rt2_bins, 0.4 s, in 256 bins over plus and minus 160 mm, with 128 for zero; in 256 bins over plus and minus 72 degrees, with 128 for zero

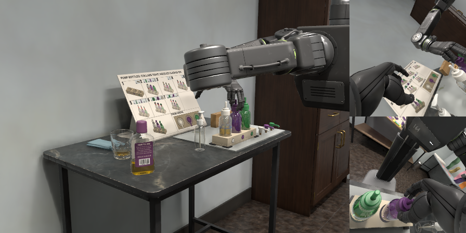R 439 -56 145, 0 -1 -100, -89 46 -1, 37, tips 12 14 105, 20 64 106, 5 64 106, -8 34 55, -18 33 50. L 475 141 222, 48 -43 -77, -57 52 -64, 25, tips 6 -21 104, 17 -79 105, 5 -37 53, -9 -36 47, -18 -35 42. Base. Camera -310 1153 397, 65 -73 -20, -75 -66 -1

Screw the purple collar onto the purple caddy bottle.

0 128 128 128 128 128 128 235 130 144 122 127 118 126 128 120 125 128 128 127 128 128 127 128 128 128 128 128 128 177 128 128 128 128 128 128 128 128 128 128 128 128 128 128 128 128 128 128
